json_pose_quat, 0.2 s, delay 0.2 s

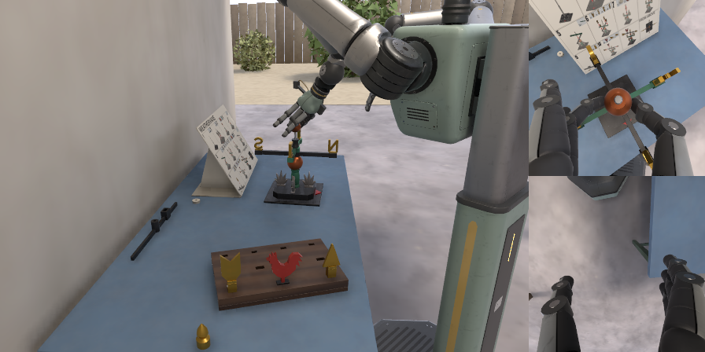R 459 -372 274, 0 0 -100, 76 65 0, 126, tips 0 -75 145, 23 74 147, 0 74 147, -23 74 147. L 528 77 264, 57 10 -82, 10 -99 -6, 32, tips 0 27 144, 23 -88 141, 0 -23 146, -23 -79 145. Base. Camera -440 1050 609, 71 -60 -36, -65 -76 -2
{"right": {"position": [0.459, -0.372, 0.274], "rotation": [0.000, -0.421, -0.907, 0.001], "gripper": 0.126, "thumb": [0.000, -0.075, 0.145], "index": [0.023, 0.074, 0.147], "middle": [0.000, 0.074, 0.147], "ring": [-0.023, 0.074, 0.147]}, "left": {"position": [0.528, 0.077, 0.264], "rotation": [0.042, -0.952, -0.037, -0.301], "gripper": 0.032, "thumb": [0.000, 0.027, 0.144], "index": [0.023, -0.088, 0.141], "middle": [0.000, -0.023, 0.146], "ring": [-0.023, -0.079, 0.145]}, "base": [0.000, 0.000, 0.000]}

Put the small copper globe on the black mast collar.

{"right": {"position": [0.459, -0.372, 0.273]}, "left": {"position": [0.528, 0.076, 0.253], "rotation": [0.043, -0.952, -0.037, -0.301], "gripper": 0.018, "thumb": [0.000, 0.010, 0.139], "index": [0.023, -0.089, 0.139], "middle": [0.000, 0.002, 0.136], "ring": [-0.023, -0.078, 0.145]}}
